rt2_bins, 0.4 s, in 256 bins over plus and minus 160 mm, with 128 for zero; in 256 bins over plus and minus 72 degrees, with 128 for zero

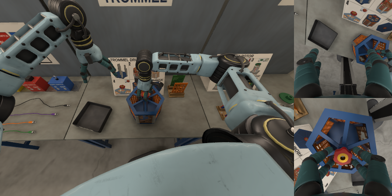R 437 -123 233, 0 0 -100, -78 63 0, 46, tips 19 -31 131, 19 31 131, -19 30 131, -19 -30 131. L 515 68 377, 0 0 -100, 0 -100 0, 112, tips 19 66 131, 19 -66 131, -19 -66 131, -19 66 131. Base. Camera 122 -24 693, 52 -18 -83, -33 -94 0

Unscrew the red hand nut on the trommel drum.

0 128 128 128 128 128 51 151 128 128 128 128 128 128 128 128 128 128 128 128 128 128 128 128 128 128 0 128 128 128 128 128 128 128 128 128 128 128 128 128 128 128
